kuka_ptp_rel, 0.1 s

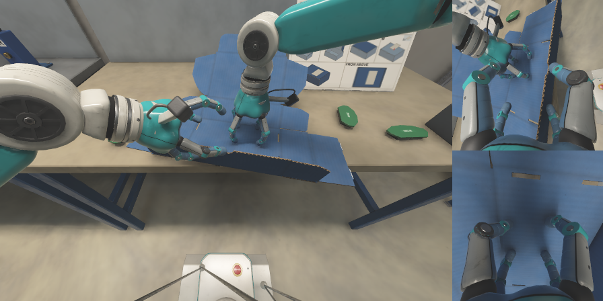R joints 68 20 -84 71 74 -71 -61, 461 -60 815, 0 0 -100, -62 79 0, 69, tips 0 -40 123, 44 0 123, 0 43 124, -39 0 123. L joints 9 24 -38 121 -146 55 -100, 371 37 896, 42 -70 -58, -86 -52 0, 90, tips 0 52 124, 52 0 123, 0 -52 124, -57 0 123. Torso joints 516. Base. Head 0 50. Camera 152 0 1105, 64 0 -77, 0 -100 0

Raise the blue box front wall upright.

R: PTP_REL {A1 -0.01, A2 -0.03, A3 0.01, A4 -0.10, A5 0.03, A6 0.01, A7 -0.08}
R: GRIP(65.5)
R: SET_index({index_x -1.1, index_y 0.0, index_z -0.1})
R: SET_middle({middle_x 0.0, middle_y -1.0, middle_z 0.0})
L: PTP_REL {A1 1.93, A2 0.84, A3 -0.36, A4 -1.52, A5 3.17, A6 -0.61, A7 -1.66}
L: GRIP(90.5)
L: SET_ring({ring_x 1.0, ring_y 0.0, ring_z 0.1})
